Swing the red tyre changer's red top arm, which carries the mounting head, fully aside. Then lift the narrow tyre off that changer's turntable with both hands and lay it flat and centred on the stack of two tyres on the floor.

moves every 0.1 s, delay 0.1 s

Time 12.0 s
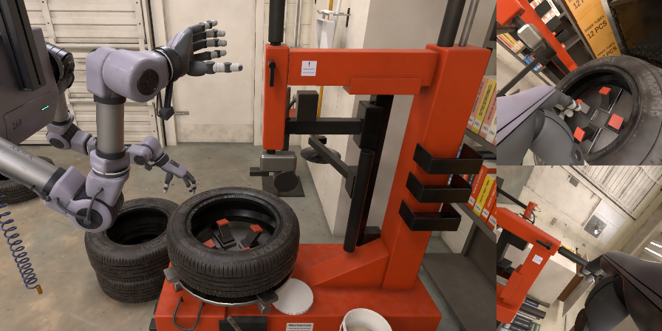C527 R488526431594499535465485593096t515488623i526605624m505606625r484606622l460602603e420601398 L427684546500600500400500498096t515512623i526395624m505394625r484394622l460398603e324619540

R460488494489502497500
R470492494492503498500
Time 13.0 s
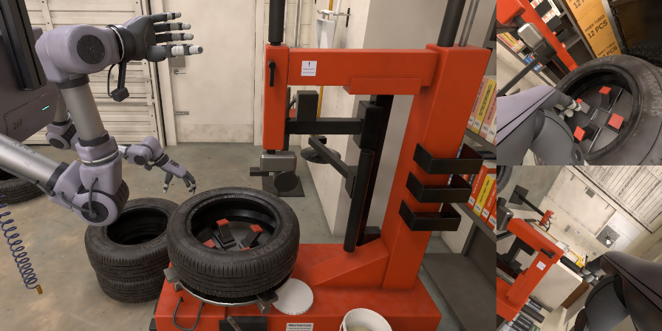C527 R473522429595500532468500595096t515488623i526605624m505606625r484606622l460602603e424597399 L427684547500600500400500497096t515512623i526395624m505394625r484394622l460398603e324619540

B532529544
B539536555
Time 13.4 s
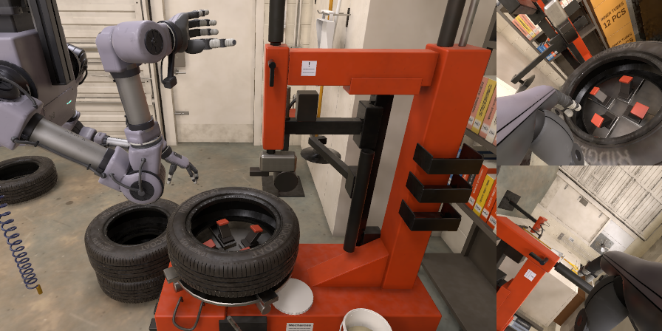C527 R488522460589500545455500589096t515488623i526605624m505606625r484606622l460602603e440597419 L426684571500600500401500483096t515512623i526395624m505394625r484394622l460398603e324619548

B547544567
B545543565
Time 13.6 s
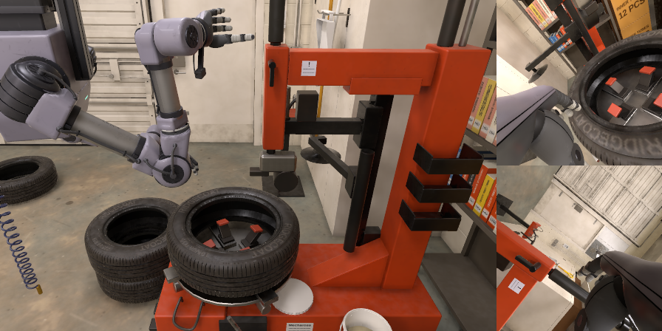C527 R496522483585500553447500585096t515488623i526605624m505606625r484606622l460602603e452597439 L423684588500600500403500474096t515512623i526395624m505394625r484394622l460398603e324619555

B541539560
B534532550
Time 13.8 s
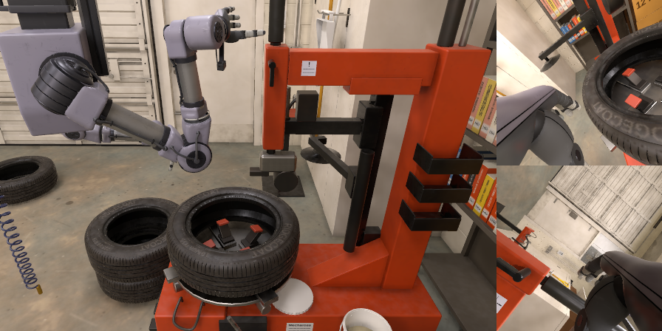C527 R501522507579499561439500579096t515488623i526605624m505606625r484606622l460602603e462597458 L419684604500600500406500465096t515512623i526395624m505394625r484394622l460398603e324619562

B526524538
B516515523
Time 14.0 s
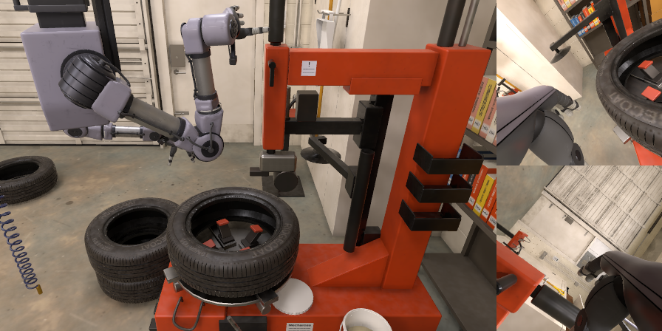C527 R503522524575499566434500575096t515488623i526605624m505606625r484606622l460602603e469597475 L415684616500600500409500459096t515512623i526395624m505394625r484394622l460398603e323619568

hold
hold
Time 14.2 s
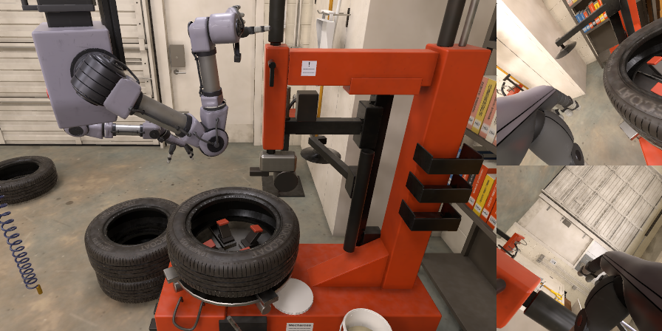C527 R504522532573499568432500573096t515488623i526605624m505606625r484606622l460602603e472597484 L413684621500600500410500456096t515512623i526395624m505394625r484394622l460398603e322619571

hold
hold
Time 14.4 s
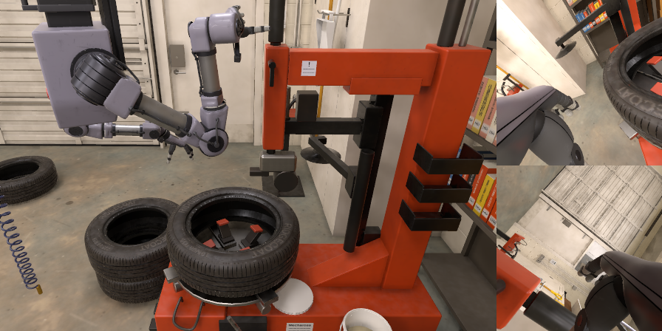C527 R504522531573500568432500573096t515488623i526605624m505606625r484606622l460602603e472597484 L413684620500600500410500456096t515512623i526395624m505394625r484394622l460398603e322619571

hold
hold
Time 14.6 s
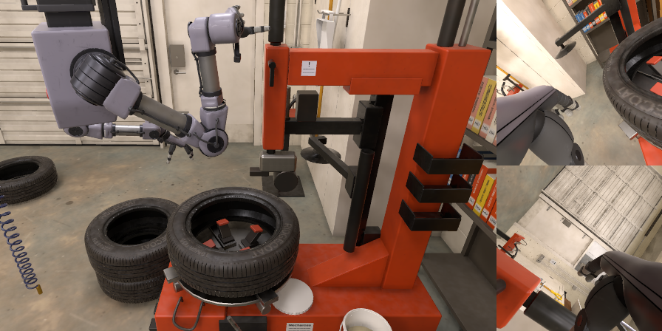C527 R504522530573500568432500573096t515488623i526605624m505606625r484606622l460602603e472597483 L413684620500600500410500456096t515512623i526395624m505394625r484394622l460398603e322619571

R501500501
R508500508
R516500516t500501501i500499501m500498500r500498500l500499501
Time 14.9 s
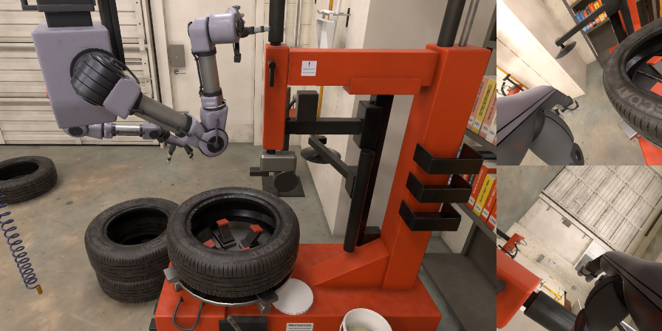C527 R504522531573500568432500573096t515488623i526605624m505606625r484606622l460602603e472597484 L413684620500600500410500456096t515512623i526395624m505394625r484394622l460398603e322619571

R525500526t500505501i500495501m500495500r500495500l501496502
R531500531t500508501i499492501m500492500r501492500l501494503
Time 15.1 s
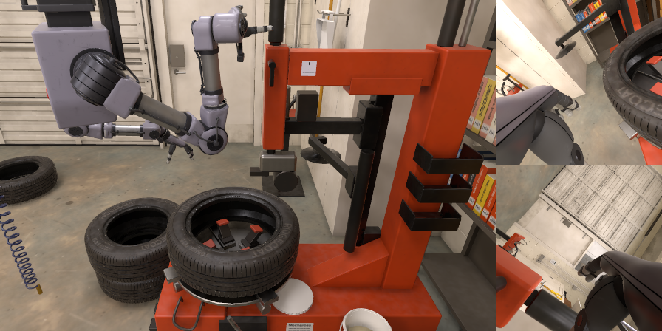C527 R507522534573500568432500573096t515488623i526605625m505606625r484606622l460602603e471596487 L413684620500600500410500456096t515512623i526395624m505394625r484394622l460398603e322619571

R531499532500500500500t500510501i499491500m500490500r501490500l501493503
R530500529t500510500i500495499m500489500r501490500l501494503
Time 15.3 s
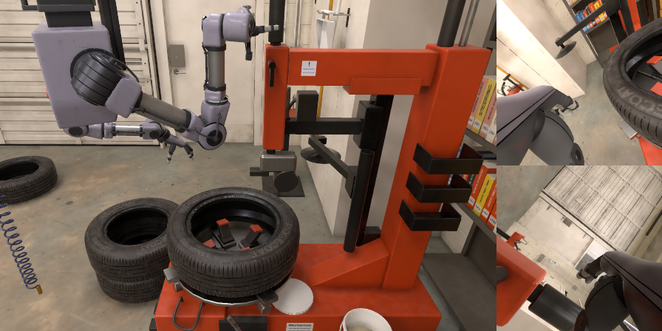C527 R513522541573500569431500573091t515493624i525597627m505601625r484601622l461598605e469594491 L413684620500600500410500456096t515512623i526395624m505394625r484394622l460398603e322619571

R526500518500502500500t500510500i500497498m500489500r501490500l501494502
R522500504500504500500t500511500i500496499m500489500r501490500l501493502
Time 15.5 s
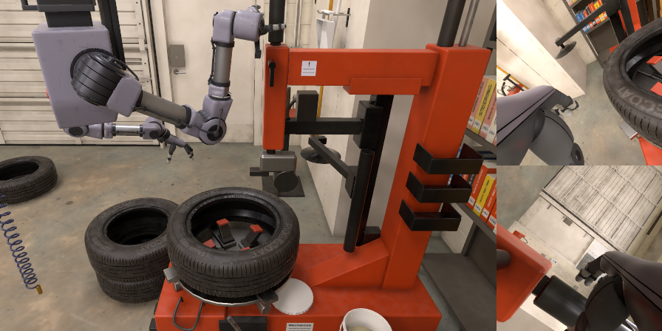C527 R519522547573500569431500573079t515500625i525592627m505594625r485594622l462594607e469591495 L413684620500600500410500456096t515512623i526395624m505394625r484394622l460398603e322619571

R515499484500506500500t500511500i499493500m500489500r501489500l502492502
R509500468500508500500t500510500i499490500m500499500r500499500l502492501
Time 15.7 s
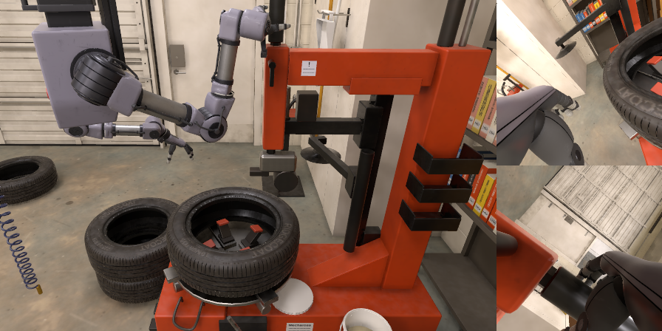C527 R524522549574500567433500574069t515506624i525591626m505588625r485589622l463589609e470590495 L413684620500600500410500456096t515512623i526395624m505394625r484394622l460398603e322619571

R510500452500511500500t499500500i500497500r500499500l501497501
R515500442500513500500t500502500i500494500m500494499r500499500l501496501
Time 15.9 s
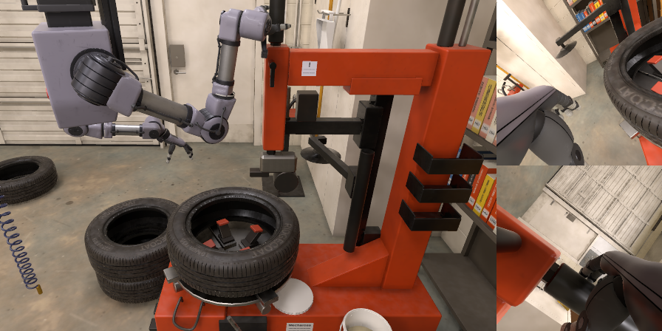C527 R525522544576500564436500576065t515513624i525592625m505593626r485592622l463589608e472591492 L412684621500600500410500456096t515512623i526395624m505394625r484394622l460398603e322619571

R520500440500514500500t500506500i499490501m500491500
R523500440500514501500t501510499i499486501m500488500r500496501l501494502
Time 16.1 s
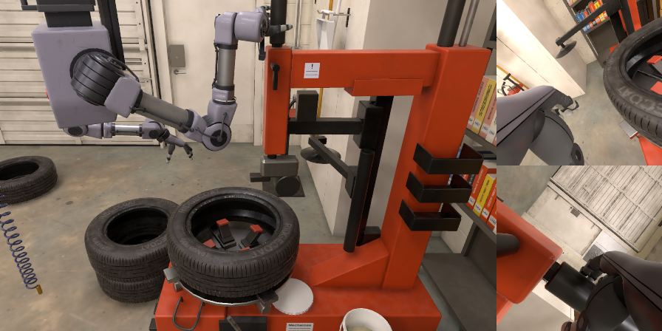C527 R526522533581499559441501581069t515512625i525597624m505597625r485596621l463592608e475593482 L412684620500600500410500456096t515512623i526395624m505394625r484394622l460398603e322619571

R525500441500514502500
R523500442500514502500t500508498i499487500m500490499r500498500
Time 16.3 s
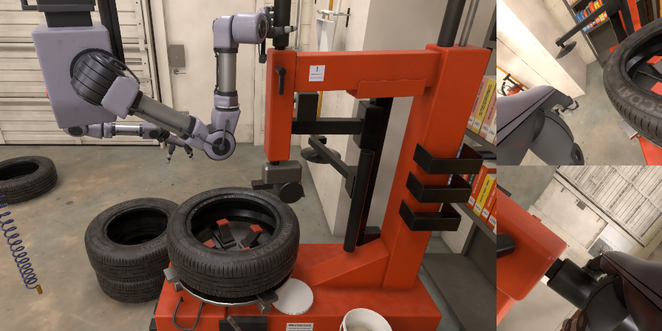C527 R530521521586499551449501586058t515518624i525592625m505590625r485594622l462593607e480595468 L413684620500600500410500456096t515512623i526395624m505394625r484394622l460398603e322619571

R524501443501513501500t500507499i499489500m500492500
R525501444501513501500t500507499i499490500m500492500r500498500
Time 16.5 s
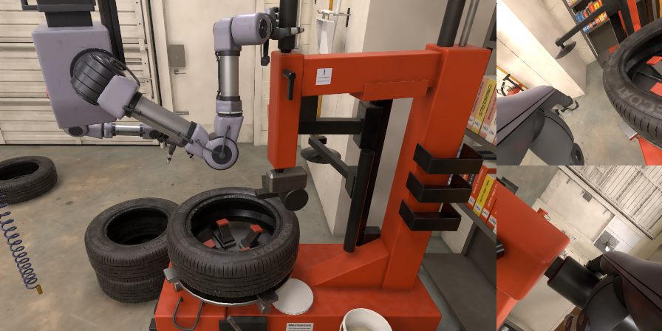C527 R535521509590500543457501590047t516523623i524585625m505584625r485592622l463591608e482594453 L413684620500600500410500456096t515512623i526395624m505394625r484394622l460398603e322619571

R527501445500513501500t500506500i499492500m500494500r500498500
R530500446500512501500t499489501i500496500m500499500r501487500l502489502
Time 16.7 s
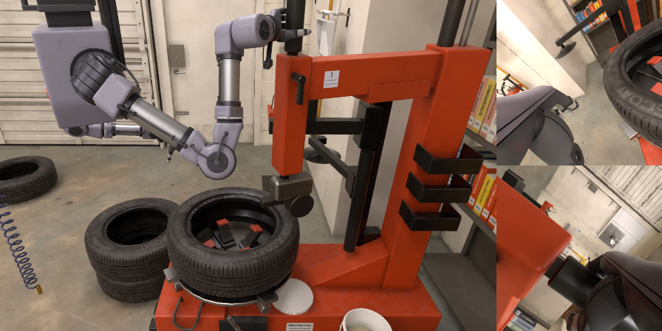C527 R540521498594499535465501594037t516527623i524581625m505579625r485591622l463591608e482593436 L413684620500600500410500456096t515512623i526395624m505394625r484394622l460398603e322619571

R531500447500512501500l503488501
R532500447501512501500t500488501l502489501
